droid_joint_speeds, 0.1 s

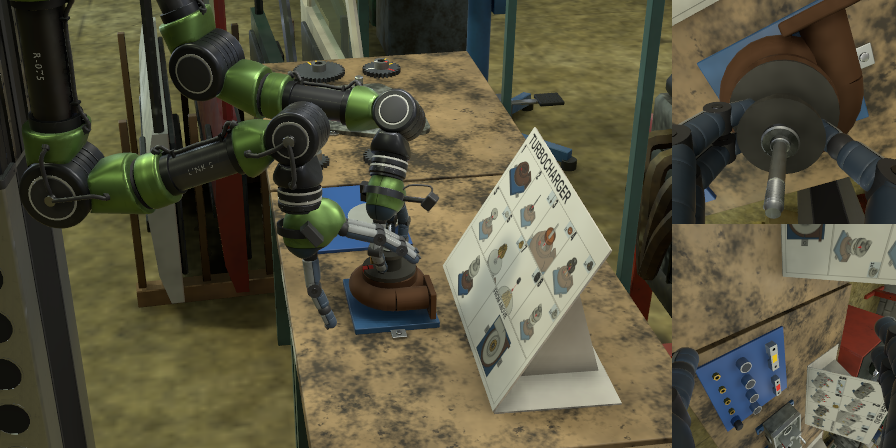R joints 7 -9 120 -10 -110 -14, 483 -294 221, 65 -9 -76, 76 15 63, 126, tips 0 -75 146, 12 74 147, -12 74 147. L joints -20 16 73 37 -89 88, 513 -1 97, 3 5 -100, -36 -93 -5, 36, tips 0 27 145, 12 -27 146, -12 -25 146. Torso joints 839. Base. Camera 491 -1603 1028, -3 88 -48, 100 3 -2

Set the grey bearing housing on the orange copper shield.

[0.00, -0.01, 0.01, 0.00, 0.00, 0.00, 0.00, 0.000, 0.000, 0.000, 0.000, 0.000, 0.000, 0.000, 0.000, 0.000, 0.00, -0.05, 0.35, 0.00, -0.24, 0.18, 0.70, 0.000, 0.016, 0.000, 0.000, -0.019, 0.001, 0.000, -0.018, 0.000, 0.000, 0.000, 0.000, 0.00]
